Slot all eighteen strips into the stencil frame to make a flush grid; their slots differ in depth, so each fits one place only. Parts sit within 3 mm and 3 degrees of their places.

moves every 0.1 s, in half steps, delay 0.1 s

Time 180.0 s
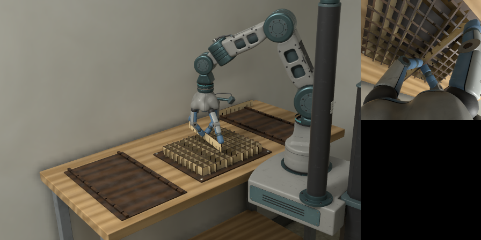C522 R515670651497600499411497454000t500494656i617500643m500510656r382500643e577571633

R479506456497480500500
R490506479499490501500
R497508492
R500510497
R500508500
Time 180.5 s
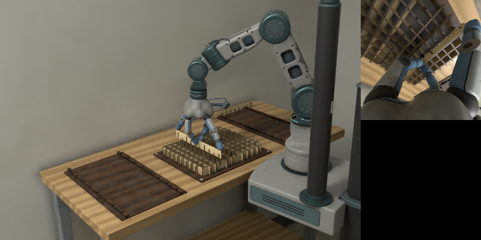C522 R509672640497600498420496440000t500494656i618500643m500510656r382500643e573571630

R500506500
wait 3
Rt500527480i493500505m500459463r507500505
hold
hold
R500502503
R503506503
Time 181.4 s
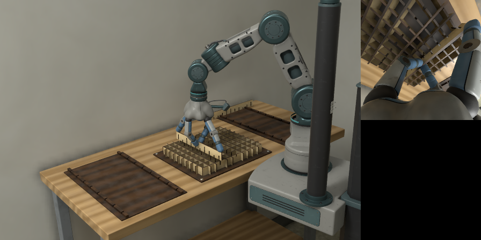C522 R509673640497600498420496440000t500494656i617500644m500510656r382500643e572571630

R503508503501502499500
R501510501
R500510500
R500510500
R500510500
